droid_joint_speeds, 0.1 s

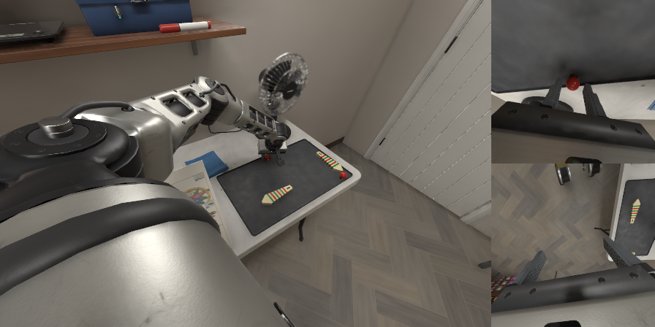R joints 104 32 -68 101 -71 115 -104, 385 -120 1201, 0 0 -100, 0 100 0, 110. L joints 76 41 -118 58 69 -47 88, 557 430 781, 26 33 -91, -78 62 0, 40. Torso joints 457. Base. Head 49 46. Camera 93 61 1331, 46 52 -72, 75 -66 0

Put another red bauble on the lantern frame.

[0.00, 0.00, 0.00, 0.00, 0.00, 0.00, 0.00, 0.00, -0.07, -0.06, 0.03, -0.17, 0.07, 0.06, -0.11, 0.64, 0.000, 0.000, 0.000, 0.00, 0.00, 0.00]
